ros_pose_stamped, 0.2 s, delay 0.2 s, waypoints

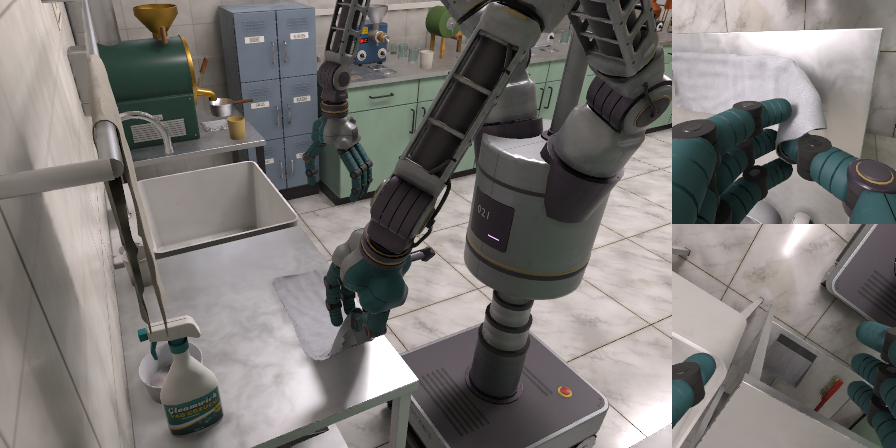R 438 -431 990, 0 0 -100, -56 83 0, 150, tips 0 -90 232, 37 88 235, 0 88 235, -37 88 235. L 687 197 1030, 1 -40 -92, 1 92 -40, 0, tips 0 11 232, 37 -5 233, 0 -17 236, -37 -2 233. Camera 1035 856 1695, -36 -78 -52, -91 42 0
right_pose: {position: {x: 0.4376, y: -0.4309, z: 0.9902}, orientation: {x: 0.294, y: -0.956, z: -0.001, w: 0.001}}
right_gripper: {position: 0.1496}
right_thumb: {thumb_x: 0.0000, thumb_y: -0.0903, thumb_z: 0.2317}
right_index: {index_x: 0.0368, index_y: 0.0876, index_z: 0.2347}
right_middle: {middle_x: 0.0000, middle_y: 0.0876, middle_z: 0.2348}
right_ring: {ring_x: -0.0368, ring_y: 0.0877, ring_z: 0.2351}
left_pose: {position: {x: 0.6869, y: 0.1972, z: 1.0298}, orientation: {x: 0.003, y: 0.979, z: -0.203, w: 0.005}}
left_gripper: {position: 0.0000}
left_thumb: {thumb_x: 0.0000, thumb_y: 0.0114, thumb_z: 0.2322}
left_index: {index_x: 0.0368, index_y: -0.0047, index_z: 0.2326}
left_middle: {middle_x: 0.0000, middle_y: -0.0167, middle_z: 0.2364}
left_ring: {ring_x: -0.0368, ring_y: -0.0021, ring_z: 0.2325}

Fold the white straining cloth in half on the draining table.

right_pose: {position: {x: 0.4369, y: -0.4311, z: 0.9905}, orientation: {x: 0.293, y: -0.956, z: 0.000, w: 0.001}}
right_thumb: {thumb_x: 0.0000, thumb_y: -0.0909, thumb_z: 0.2324}
right_index: {index_x: 0.0369, index_y: 0.0880, index_z: 0.2346}
right_middle: {middle_x: 0.0000, middle_y: 0.0880, middle_z: 0.2348}
right_ring: {ring_x: -0.0369, ring_y: 0.0881, ring_z: 0.2350}
left_pose: {position: {x: 0.6845, y: 0.1255, z: 1.0707}, orientation: {x: 0.015, y: 0.997, z: -0.079, w: -0.002}}
left_thumb: {thumb_x: 0.0000, thumb_y: 0.0016, thumb_z: 0.2276}
left_index: {index_x: 0.0369, index_y: -0.0049, index_z: 0.2326}
left_middle: {middle_x: 0.0000, middle_y: -0.0055, middle_z: 0.2329}
left_ring: {ring_x: -0.0369, ring_y: -0.0026, ring_z: 0.2327}
